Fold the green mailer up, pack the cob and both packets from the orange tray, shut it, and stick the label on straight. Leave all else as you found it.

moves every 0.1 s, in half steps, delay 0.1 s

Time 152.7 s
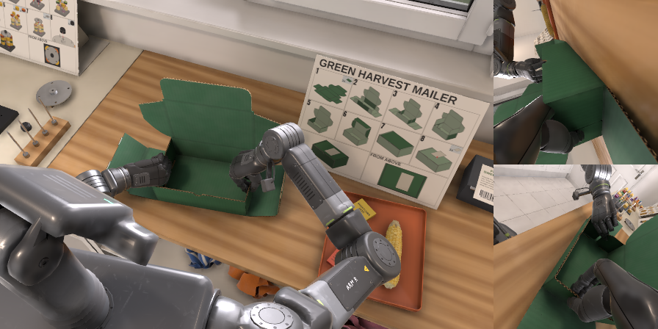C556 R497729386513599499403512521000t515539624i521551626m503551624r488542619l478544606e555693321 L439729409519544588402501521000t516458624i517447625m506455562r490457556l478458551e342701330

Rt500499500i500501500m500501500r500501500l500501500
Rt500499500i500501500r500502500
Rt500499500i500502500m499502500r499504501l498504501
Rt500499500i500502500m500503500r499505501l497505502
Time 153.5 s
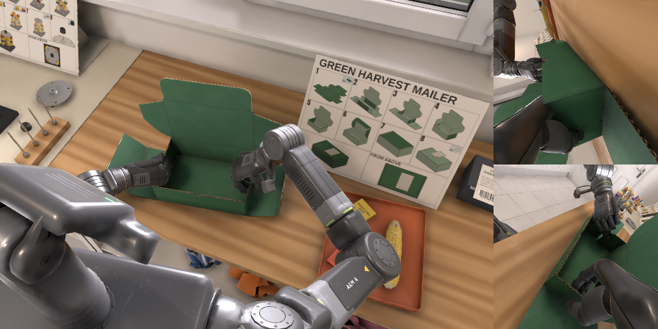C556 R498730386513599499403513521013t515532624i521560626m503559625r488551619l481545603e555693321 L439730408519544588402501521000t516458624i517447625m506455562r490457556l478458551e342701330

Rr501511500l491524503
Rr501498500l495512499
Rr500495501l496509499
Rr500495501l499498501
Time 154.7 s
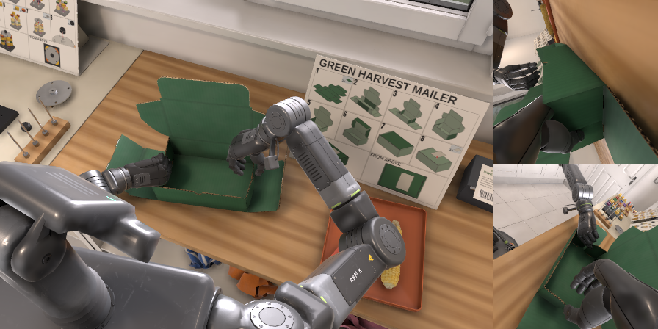C556 R498710387510599498403510521028t516526624i521569626m504568625r488569622l473571609e556685326 L439729409519543588402501521000t516458624i517447625m506455562r490457556l478458551e342702329

hold
hold
R514478513510494506500t499497500i500502500m500503500r500503500l500503500
R531460524518488513500t499491500i500508500m500509500r500509500l500508500
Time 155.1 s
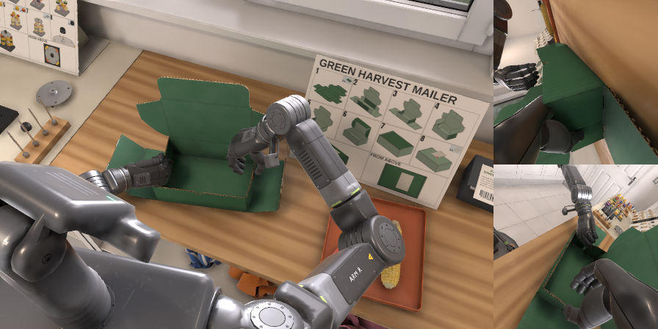C556 R498709387510599498403510521028t516526624i521569626m504568625r488569622l473571609e556685326 L439729409519543588402501521000t516457624i517447625m506455562r490457556l478458551e342702329

R553472526526492515500t500486500i500513500m500514500r500512500l500512500
R565502520528496514500t500483500i500516500m500517500r500514500l500516500
R556544515523500508500t500482500i500517500m500517500r500517500l500515498
R537576514515500503500t500482500i500517500m500517500r500518500l500513496
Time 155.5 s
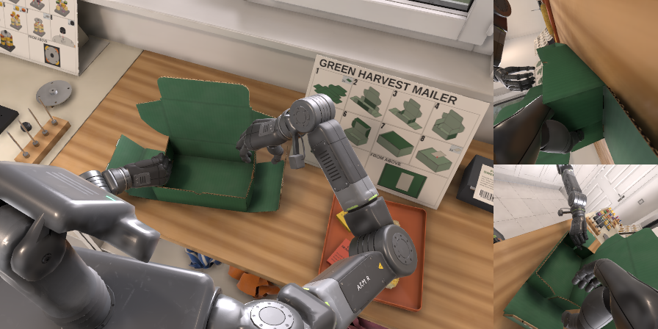C556 R505704392502599512401499517049t515515624i521579626m504579626r488579622l473582609e562685320 L439729409519543588402501521000t516457624i517447625m506455562r490457556l478458551e342702329

R522588511514500504500t500483499i500514500m500517500r500518500l499512494
R518582508515502510500t500487499i500510499m500513500r500511499l499511495e508532455
R511556503510502519500i500507498m500507499r500507499l499509496e504528461
R504532500506500528500
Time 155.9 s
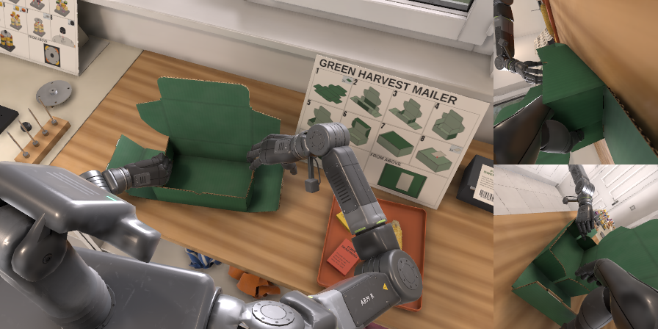C556 R513721395496596526402491516096t515491624i521602625m504604626r488603622l473599605e563692311 L439729409519543588402501521000t516457624i517447625m506455562r490457556l478458551e342702329

R501518502505500531500t500499500r500502500
R499518503504500532500
R496524502504500532500
R491526500504500532500
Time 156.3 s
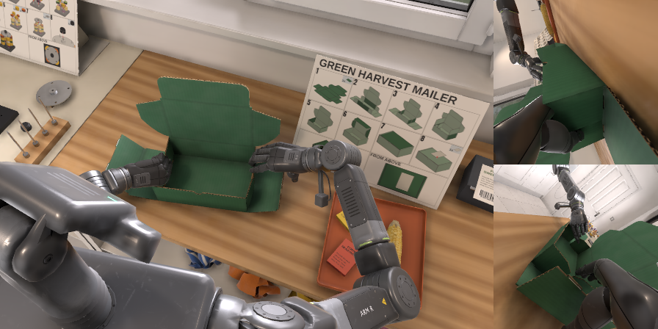C556 R513726395475592531406470516096t515487623i521602625m504606625r487607621l473602603e562698305 L439729409519543588402501521000t516457624i517447625m506455562r490457556l478458551e342702329

R477518503501500520500
R463506506500500509500
R467484506502500508500
R477468503501500515500
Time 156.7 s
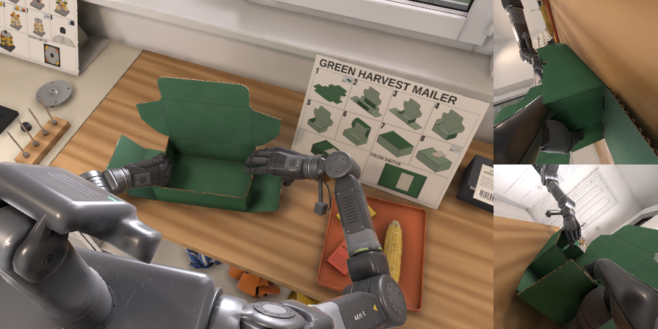C556 R508730396461586532412455515096t515488623i521602625m504606625r487607621l473602603e557703304 L439729409519543588402501521000t516457624i517447625m506455562r490457556l478458551e342702329

R481458503502500521500
R479460502503500523500
R479466502502500521500t501502501
R477468503502500521500
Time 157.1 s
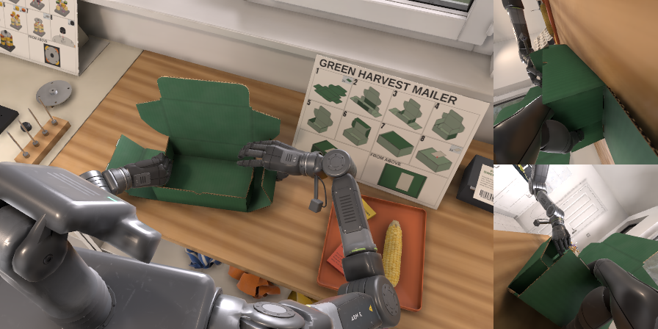C556 R503722397450580534419443514096t515487623i521602625m504606625r487607621l473602603e555705305 L439729409519543588402501521000t516457624i517447625m506455562r490457556l478458551e342702329

R476472506502500521500
R473476505503500523500
R473480505503500523500t501502501
R475486504503500519500 Lt505462477i509540472
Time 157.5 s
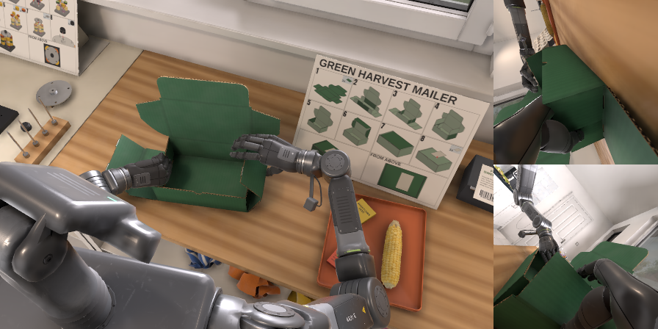C556 R499717397440571536427433512096t515487623i521602625m504606625r487607621l473602603e551708305 L439729409519543588402501521000t516457624i516447625m506455562r490457556l478458551e342702329

R484492504502500512500t501503501
hold
Rt500504501
hold
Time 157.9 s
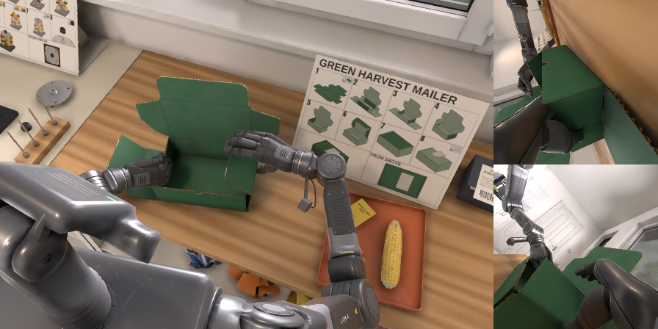C556 R495714398432563537436424511096t516487623i521602625m504606625r487607621l472603603e548710305 L439729409519543588402501521000t516458624i517447625m506455562r490457556l478458551e342702329

hold
hold
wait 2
R502504499t500506502i500499500m500496500r500496500l500497502
R504508498i500493500m500490500r500491500l500492504
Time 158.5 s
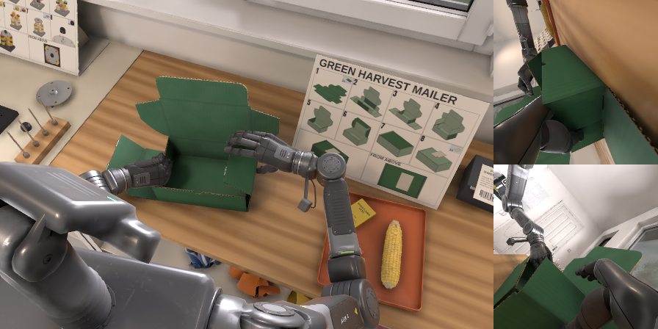C556 R495714398432563537436424511096t515488623i521602625m504606625r487607621l472603603e548710305 L439729409519543588402501521000t516458624i517447625m506455562r490457556l478458551e342702329

R506512499t500505501i500491499m500487500r500488500l500490505
R507512501t500502500i500493499m500487500r500488500l500491504
R507512501i500492499m500487500r500488500l500490502
R504512500i500488500m500488500r500488500l500489501
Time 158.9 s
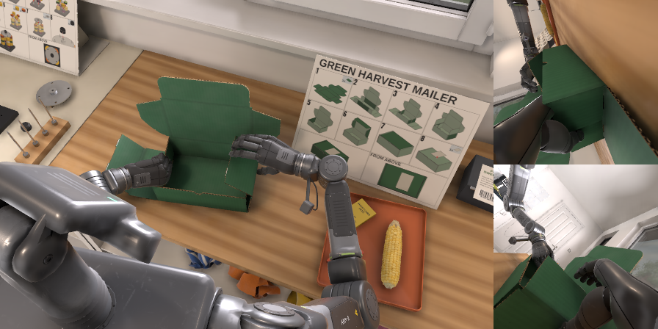C556 R496716398432563538436424511086t515492624i521593625m504594625r488596621l472594607e548711305 L439729409519543588402501521000t516458624i517447625m506455562r490457556l478458551e342702329

R506512499t501510502i500496500m500501500r500496500l500498500
R504512500499500498500m500504500
R496516500498500483500t501514501i500498500m500501500r500498500l500501500e515488503
R484518504497500470500i500493500l500497500e523478508
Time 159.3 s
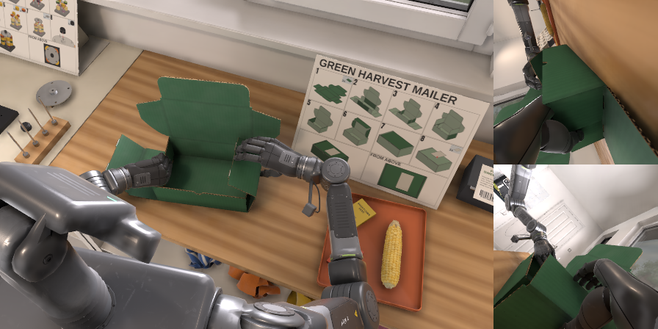C556 R498718397432563537435425511077t514496625i521588625m504587625r488585622l473587609e548711304 L439729409519543588402501521000t516458624i517447625m506455562r490457556l478458551e342702329

R481520503496498463500i500491500m500497500
R481520503493498463500t502509501i500490500m500498500
R486520503493500463500t502513501m500497500r500498500l500498500
R488514504496500463500t501507500i500497500m500496500r500495500l500496500
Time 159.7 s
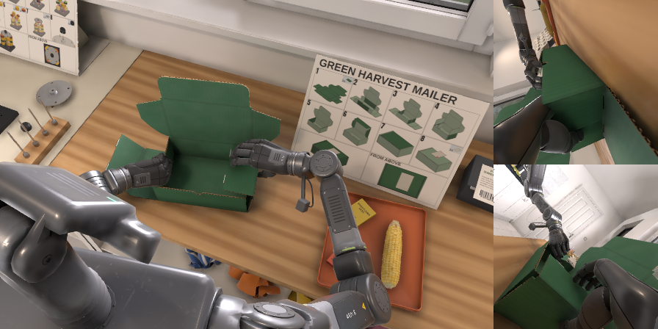C556 R496723398447578535421441513067t514502624i521583625m504585625r488582622l473584609e552706307 L439729409519543588402501521000t516458624i517447625m506455562r490457556l478458551e343702329

R490514503495500462500t500505500i500498500m500496500r500495500l500496500
R488512504495500462500t500504500i500495500m500496500r500495500l500495500
R488512504495500462500t500504500i500495500m500496500r500495500l500495500
R489510501495500462500t500505500i500495500m500496500r500496500
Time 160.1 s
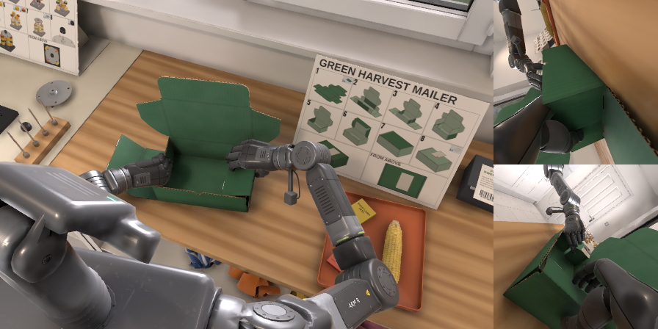C556 R494727398474592530406469515054t515509625i521578625m504580625r488577622l473579609e555701312 L439729409519543588402501521000t516458624i517447625m506455562r490457556l478458551e343702329

R491508500494500463500t500506500m500496500r500496500l500497500
R492506502494502464500t500506500i500496500m500496500r500496500l500496500
R495502503497502477500t501507499i500496500m500496500r500496500l500496500
Rt501508499i500495500m500496500r500496500l500495500
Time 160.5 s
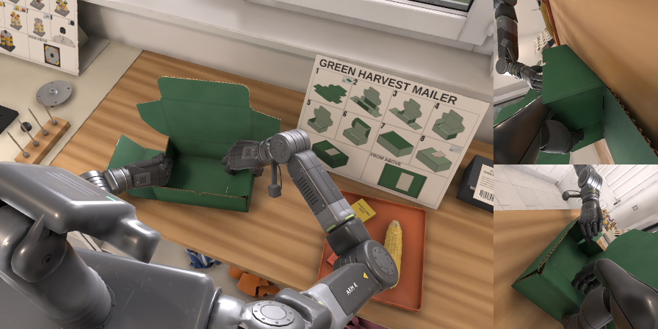C556 R494729398497596526402493516047t514513625i521574625m504575625r488572622l473575609e554696319 L439729409519543588402501521000t516458624i517447625m506455562r490457556l478458551e343702329

Rt500510498i500494499m500495499r500496500l500496500
Rt500509499i500494499r500496500l500496500
Rt500506499i500496499m500497500r500497500
Rt500504500i500498500m500499501
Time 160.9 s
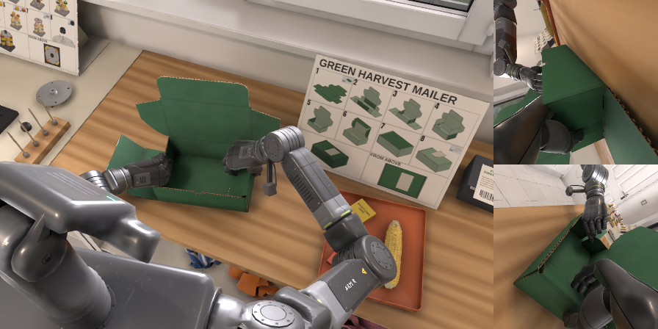C556 R494729398504597525401500517038t514517624i521569625m504569624r488566622l473568609e554695320 L439729409519543588402501521000t516458624i517447625m506455562r490457556l478458551e342702329

R498500501503500501500t500505500
R504504498513500500500t501512498i500495499m500498499
R510508497525498496500t501518497i500492498m500497499
R514510497531498495500t501520497i500489498m500495499r500499500l500499500
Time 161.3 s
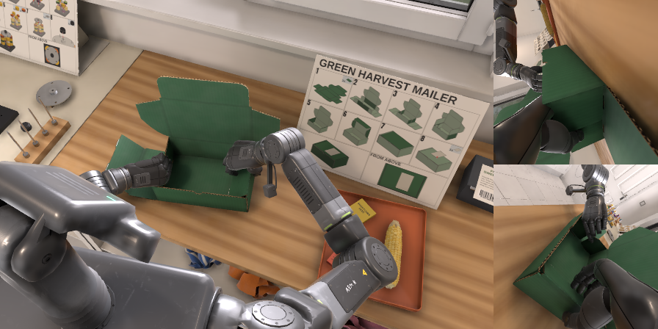C556 R494729398504596529401499517036t514517624i521569625m504568625r488565622l473567609e554696318 L439729409519543588402501521000t516458624i517447625m506455562r490457556l478458551e343702329

R514512497534500495500t501517497i500490498m500495499r500497500l500496500
R515514499534500495500t501515497i500490498m500495499r500495500l500495500
R516518500533500494500t502514497i499487497m500495500r500495500l500495500
R520522503531500495500t502514496i499485496m500495499r500496500l500496500
